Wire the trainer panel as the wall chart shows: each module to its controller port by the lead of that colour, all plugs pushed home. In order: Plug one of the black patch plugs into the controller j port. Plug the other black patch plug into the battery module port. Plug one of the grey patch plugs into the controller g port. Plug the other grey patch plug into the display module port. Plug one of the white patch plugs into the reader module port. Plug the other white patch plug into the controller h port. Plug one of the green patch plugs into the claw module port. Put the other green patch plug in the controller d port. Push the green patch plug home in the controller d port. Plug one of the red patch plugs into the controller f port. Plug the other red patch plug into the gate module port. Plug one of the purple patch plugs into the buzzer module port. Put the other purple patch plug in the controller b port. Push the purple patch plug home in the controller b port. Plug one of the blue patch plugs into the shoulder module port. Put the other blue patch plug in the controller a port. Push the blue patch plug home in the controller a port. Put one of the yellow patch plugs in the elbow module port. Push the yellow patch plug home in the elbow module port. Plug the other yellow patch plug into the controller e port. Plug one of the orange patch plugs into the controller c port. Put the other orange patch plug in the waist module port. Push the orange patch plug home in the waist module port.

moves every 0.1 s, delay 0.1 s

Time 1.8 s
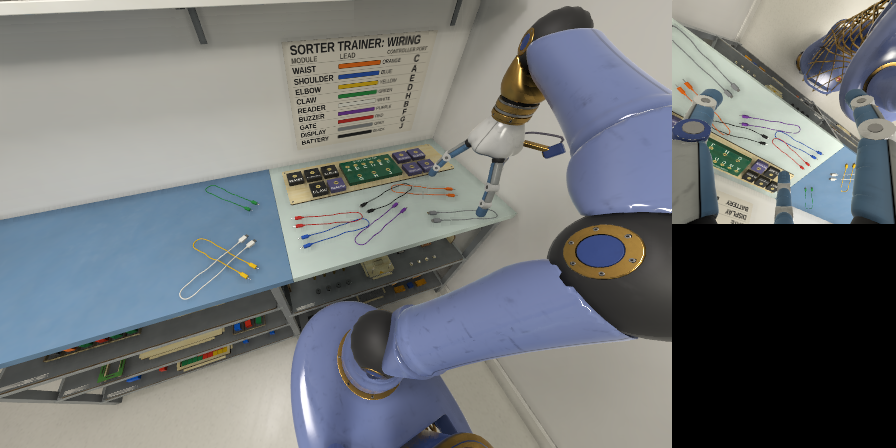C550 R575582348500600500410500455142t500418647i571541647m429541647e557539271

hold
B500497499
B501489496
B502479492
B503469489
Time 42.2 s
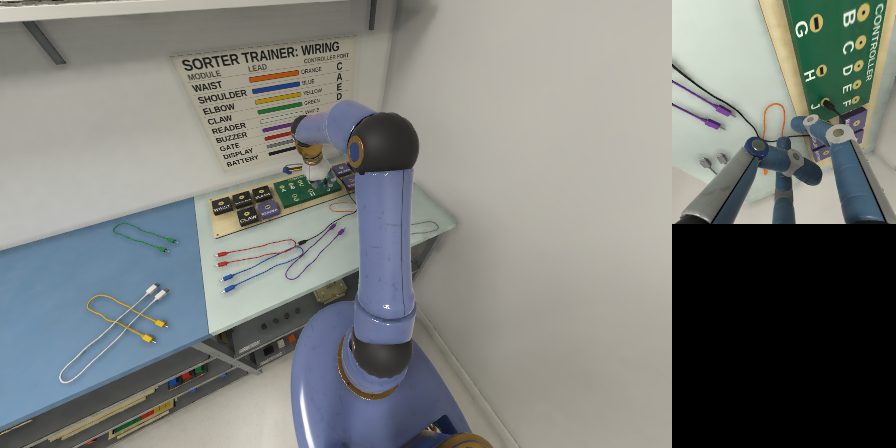C550 R487632403509597523540475588027t500529602i515509647m485508647e517544321

R499499484485510508500
R498499483485510509500
R498500482485510509500
R500501482486511510500
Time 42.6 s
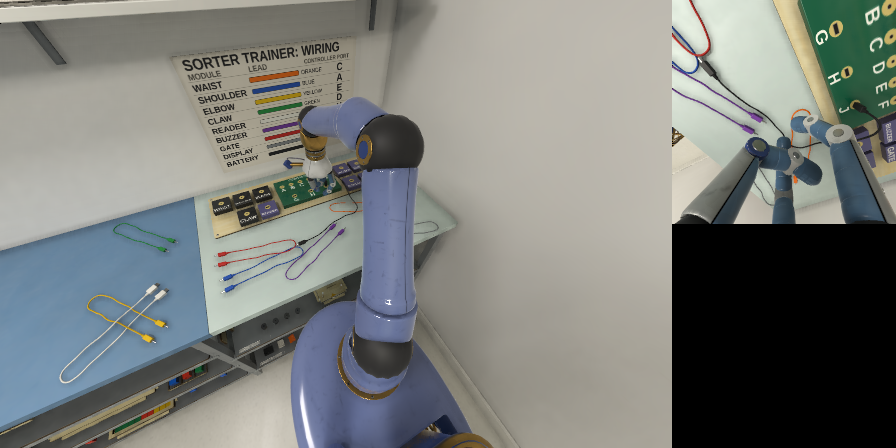C550 R486631396500600502554499584027t500529602i515509647m485508647e520547325

R501502481486511510500
R501503481486510511500
R500505482487510512500
R499507483488511512500
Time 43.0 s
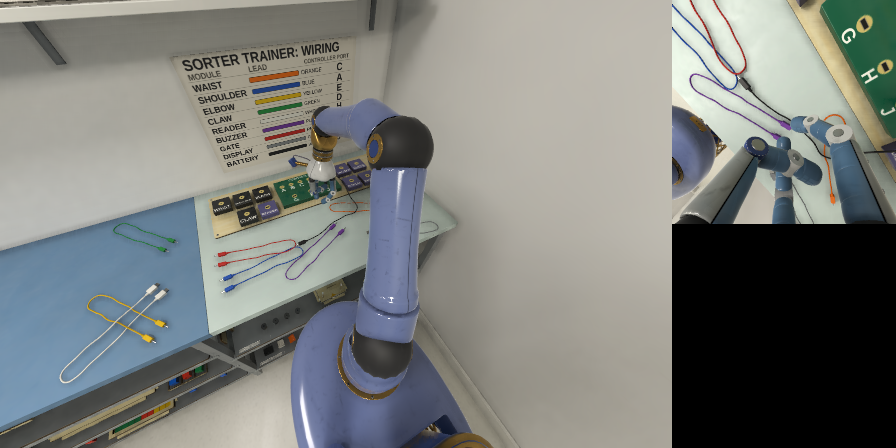C550 R485632387485597483565523573027t500529602i515509647m485508647e525548326

R500507484488511512500
R500508485489510512500
R500510485489510513500
R499512485490510514500
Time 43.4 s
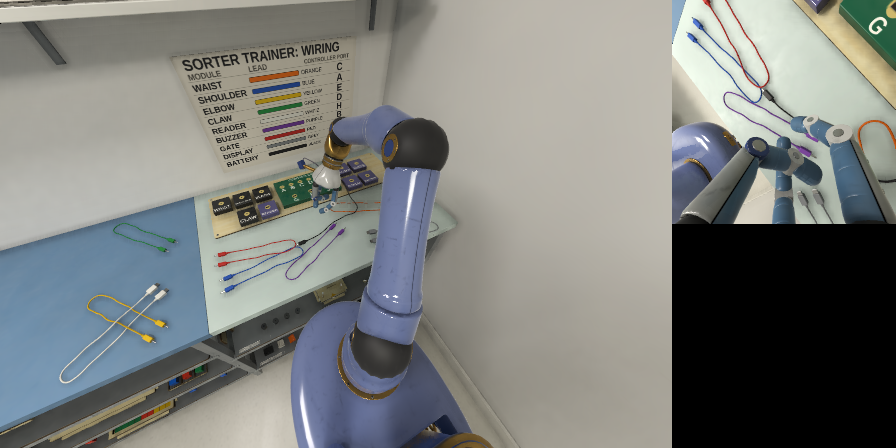C550 R484635380465589472569545557027t500529602i515509647m485508647e531549326

R499515487490510514500
R499519487491510514500e525512506
R498524488492510513500
R497525490495507510500
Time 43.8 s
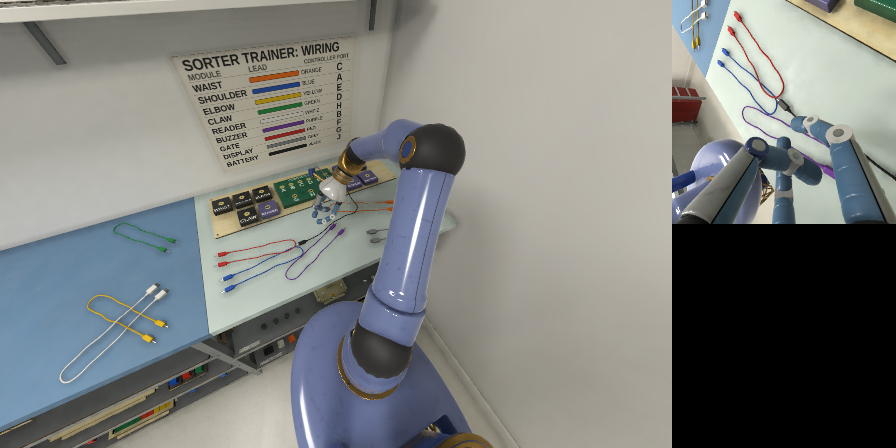C550 R483641374444576466565565539027t500529602i515509647m485508647e539552328

R497524492497504505500
R499515495
hold
R500500500
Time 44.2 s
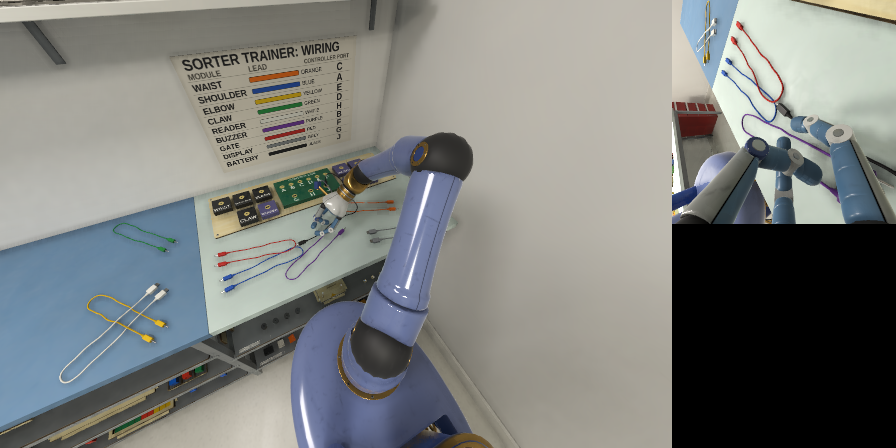C550 R482650371435568467561573531027t500529602i515509647m485508647e545557331

hold
hold
R500500500500500501500
hold
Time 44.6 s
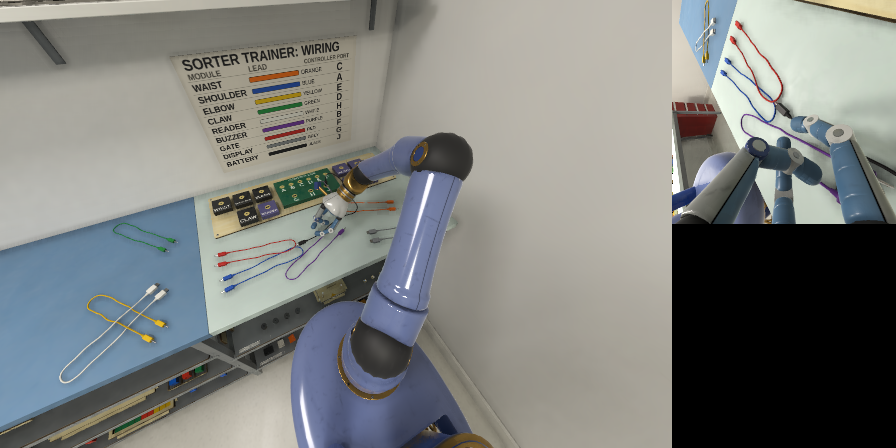C550 R482650371435569467561573531027t500529602i515509647m485508647e544557332

R501500500500500500500
hold
hold
R497494499500496500500
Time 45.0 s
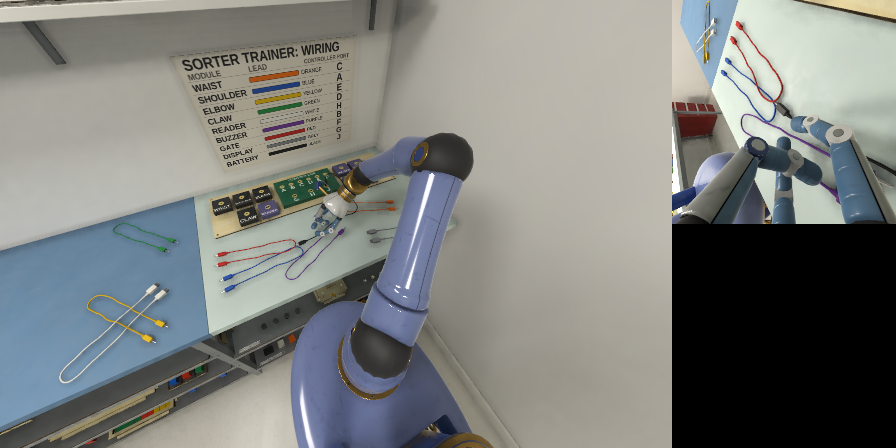C550 R482650371435568467561573531027t500529602i515509647m485508647e545557332

R495489499500491500500
R494489499500486500500
R494491498500482501500
R494493498499481501500
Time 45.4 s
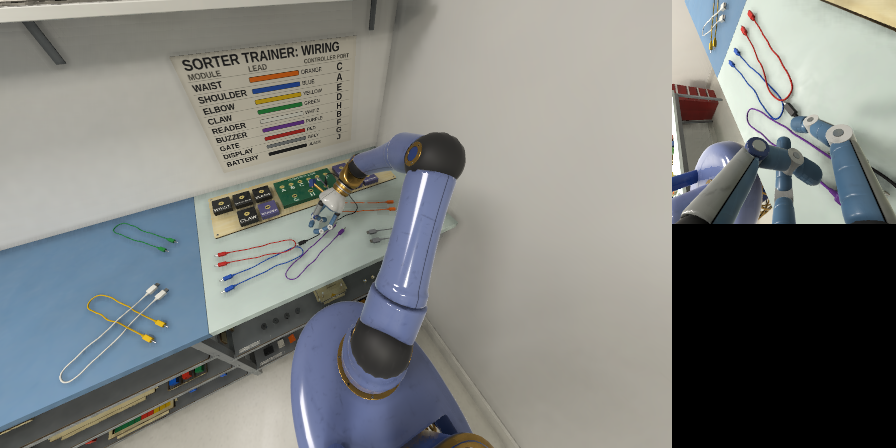C550 R481647370440568458555573540027t500529602i515509647m485508647e542558333

R494494499499481500500
R494495499499481500500
R494495498499481500500
R494495498499481501500
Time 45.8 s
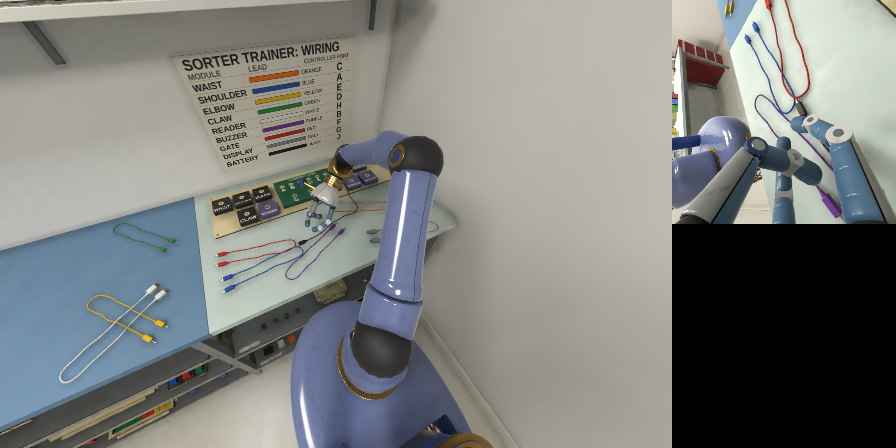C550 R478644369454567442542574553027t500529602i515509647m485508647e537563339

R494496498499481501500
R494496498500481500500
R494497498500481500500
R494496497499481500500e483514511
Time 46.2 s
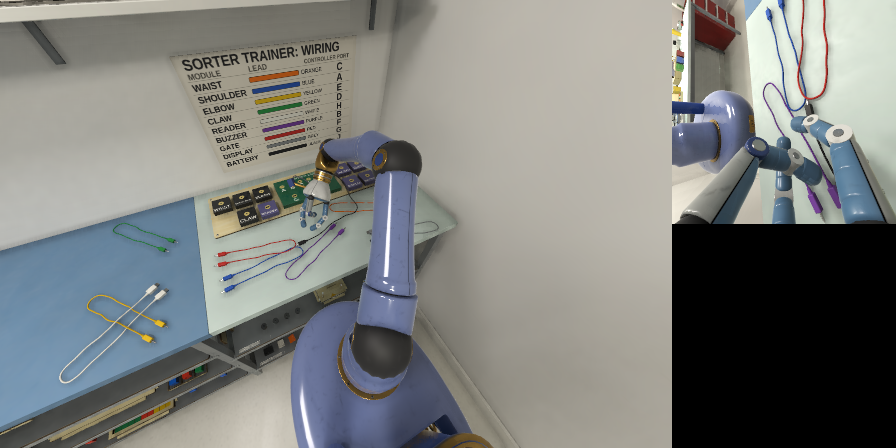C550 R476642368471567432526574562027t500529602i515509647m485508647e530568344

R493496497499481500500
R493496496499481500500
R493497496499481500500
R494498497499481500500
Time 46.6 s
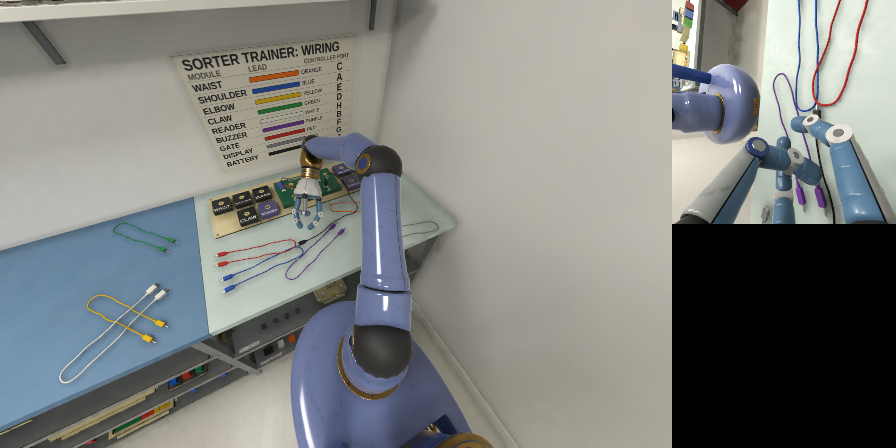C550 R474641367491566425507575566027t500529602i515509647m485508647e522572348

R493498497500480500500
R492499497500480500500
R492499497499481499500
R493498496499481499500
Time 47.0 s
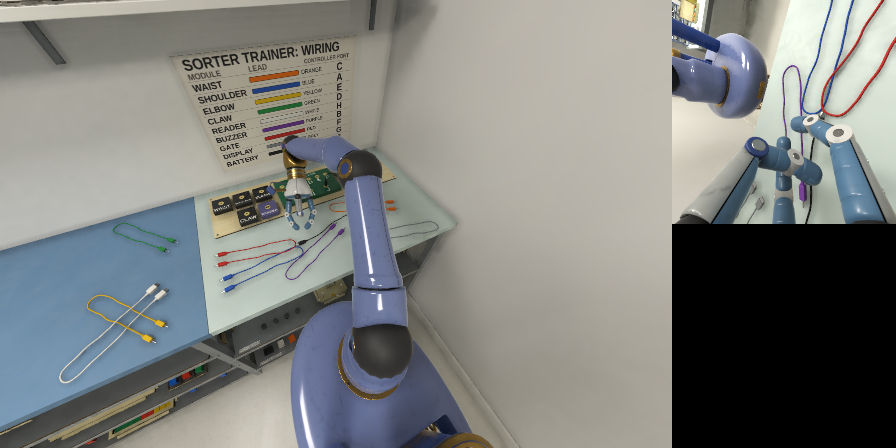C550 R472640366513566426488575565027t500529602i515509647m485508647e513576349

R493498495499481499500e469498493
R493499495500481500500e457489484
R493499495500481500500e452487478
R493498495500481500500e456490477
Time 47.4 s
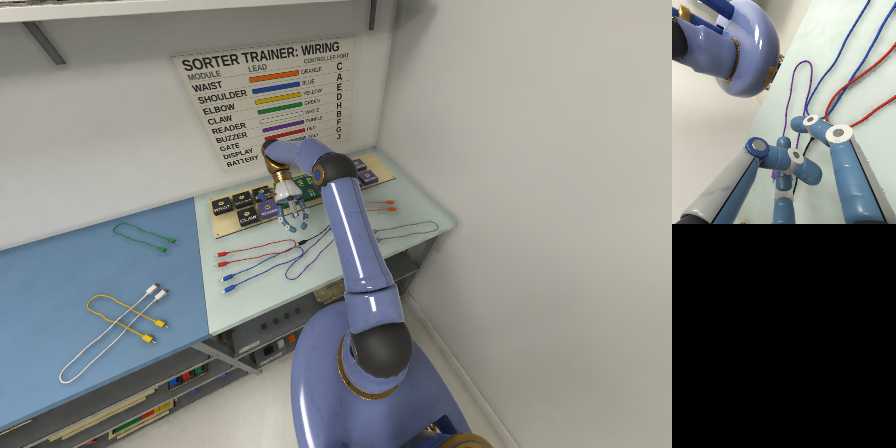C550 R469640364533565431472576558027t500529602i515509647m485508647e500576346

R492498496500480499500e464494480
R492499496500480499500e474497485
R492500495500481499500
R493500495500481500500
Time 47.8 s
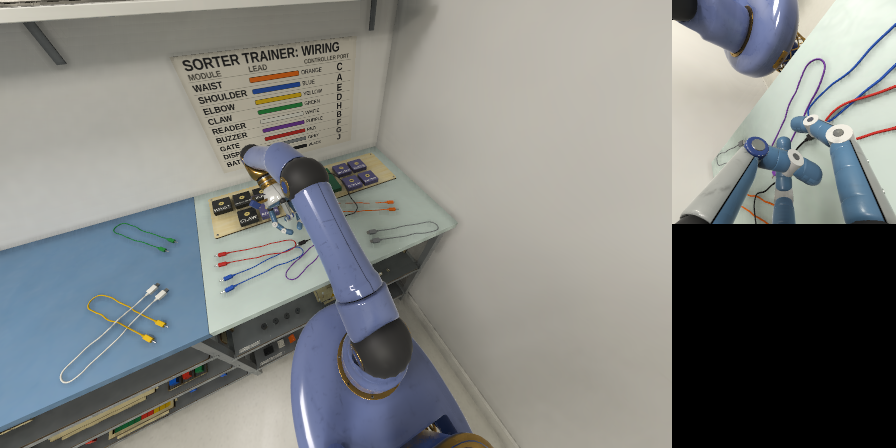C550 R467640362551564443457577548027t500529602i515509647m485508647e485573338

R494501496500481500500
R494501496500481499500
R494502495500481499500
R493502495500481499500
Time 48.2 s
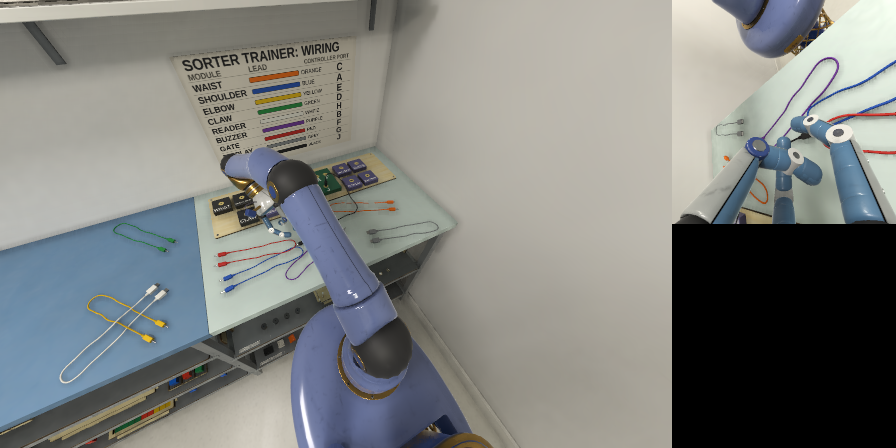C550 R464640361565564459446577534027t500529602i515509647m485508647e480572334

R493502495500481500500
R493502495500481500500
R494502495500481500500
R494504495500481499500
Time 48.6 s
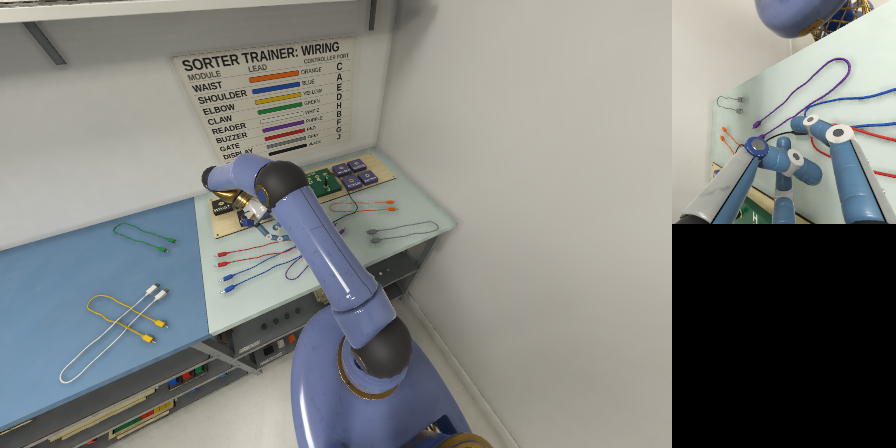C550 R462641359574563478439578518027t500529602i515509647m485508647e476569329

R494504496500481499500
R495504496500481499500
R496504496500481500500
R496504496500481500500
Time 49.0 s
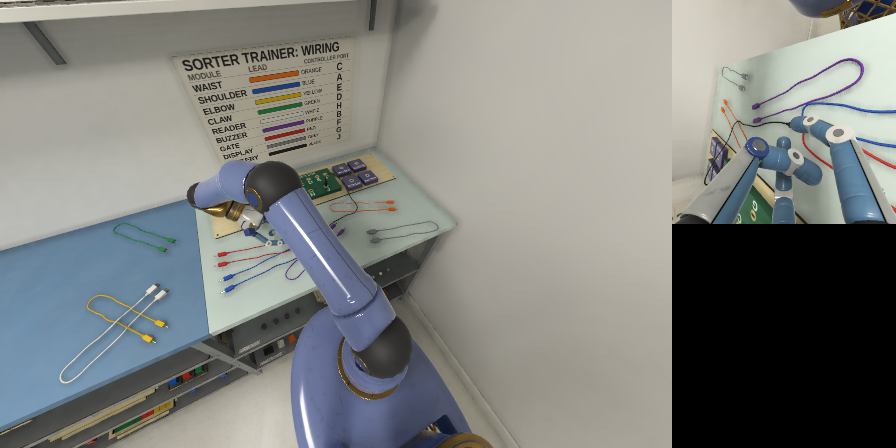C550 R460643358578562499438578500027t500529602i515509647m485508647e474566324

R496505496500481500500
R497505496500481500500
R498505496500481500500
R498507497500481500500
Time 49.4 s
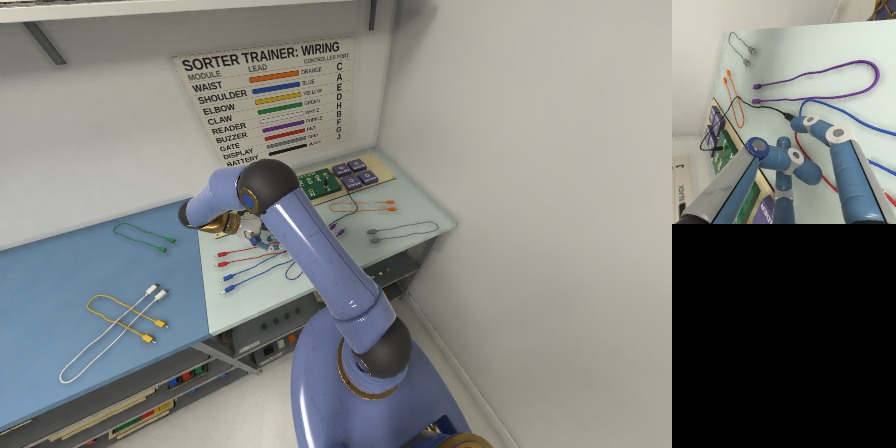C550 R458645356576562521440579483027t500529602i515509647m485508647e474561319

R498510497500482499500
R499514498500486500500
R500515499500491500500
R501510500
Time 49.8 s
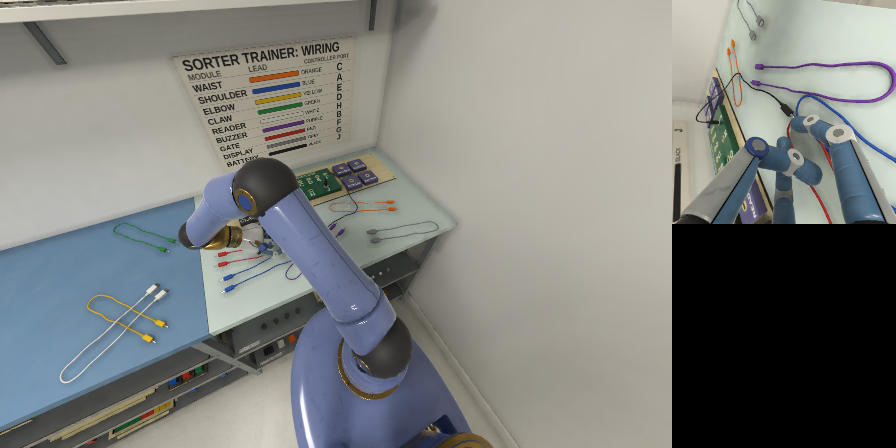C550 R457650356569561538447579470027t500529602i515509647m485508647e474558316

R500504500
hold
hold
R500485500
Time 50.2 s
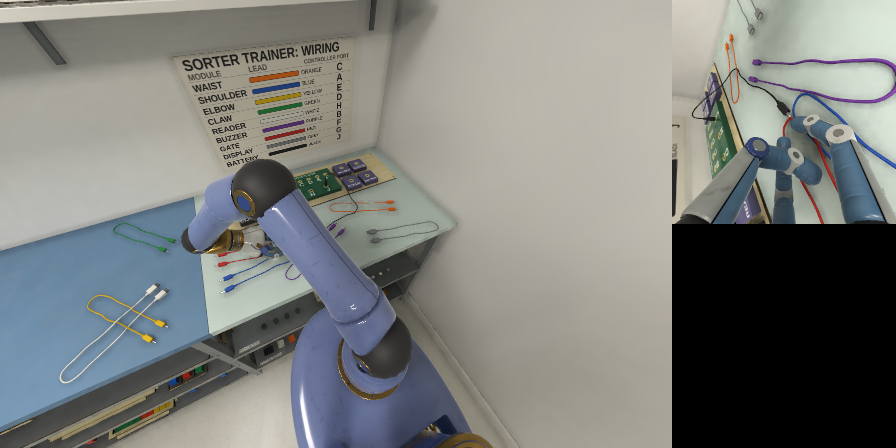C550 R457652356569561539447579469027t500529602i515509647m485508647e473559316

R501470499
R502463499
R502466500
R501479500
